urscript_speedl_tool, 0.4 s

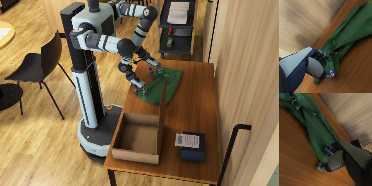R -36 1056 1249, -1 100 -1, 92 0 -39, 37, tips 13 14 105, 18 63 106, 3 64 105, -10 65 102. L 72 1040 1429, 19 98 -8, -90 21 38, 41, tips 12 -13 104, 18 -66 106, 3 -66 106, -10 -66 102. Base. Camera 1869, -3 65 76, 100 4 0

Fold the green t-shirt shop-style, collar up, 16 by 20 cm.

speedl(in_tool([0.000, 0.001, 0.002, 0.00, 0.00, 0.00]), a=5) # right
rq_move(137) # right
set_thumb([0.000, 0.000, 0.000]) # right
set_index([0.000, 0.000, 0.000]) # right
set_middle([0.000, 0.000, 0.000]) # right
set_ring([0.000, 0.000, 0.000]) # right
speedl(in_tool([-0.001, 0.003, 0.010, 0.00, 0.00, 0.00]), a=5) # left
rq_move(127) # left
set_thumb([0.000, 0.000, 0.000]) # left
set_index([0.000, 0.000, 0.000]) # left
set_middle([0.000, 0.000, 0.000]) # left
set_ring([0.000, 0.000, 0.000]) # left
set_base([0.000, 0.000, 0.000])
